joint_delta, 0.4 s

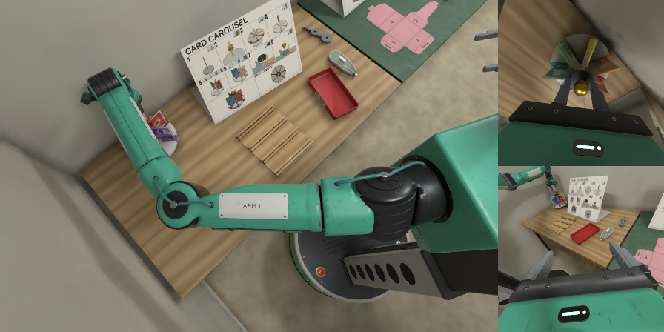R joints -14 39 35 125 -69 85 -48, 400 -342 1037, 34 87 -35, 92 -39 -5, 110. L joints 53 68 -45 60 -106 92 44, 563 724 926, 0 -1 -100, 85 -53 0, 39. Torso joints 655. Base. Camera 45 526 1767, 31 -10 -95, -32 -95 0

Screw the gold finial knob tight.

L483499524508489503979497 B500500500
